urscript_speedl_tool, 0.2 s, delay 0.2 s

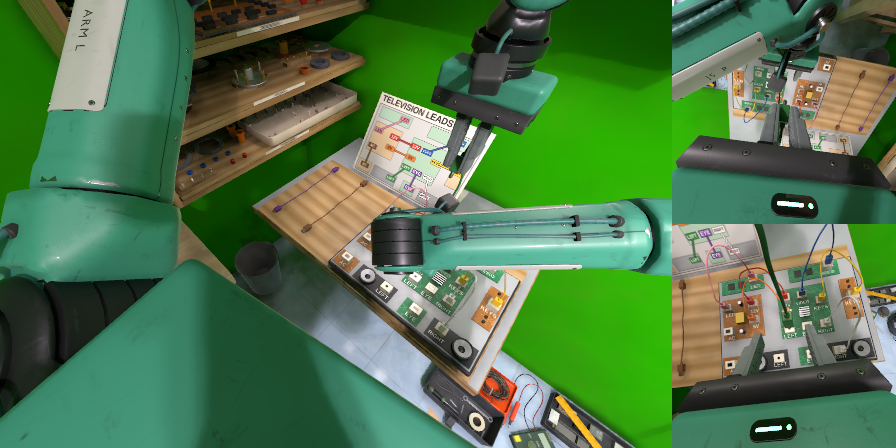R 175 461 316, 43 77 47, 73 0 -68, 55. L 174 233 313, 0 100 0, -73 0 68, 13. Base. Head 32 50. Camera 703, 0 77 64, 100 0 0

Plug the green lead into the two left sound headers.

speedl(in_tool([0.000, 0.000, 0.000, 0.00, 0.00, 0.00]), a=5) # right
rq_move(128) # right
speedl(in_tool([0.000, 0.000, 0.000, 0.00, 0.00, 0.00]), a=5) # left
rq_move(255) # left
set_base([0.000, 0.000, 0.00])
set_head([0.00, 0.00])
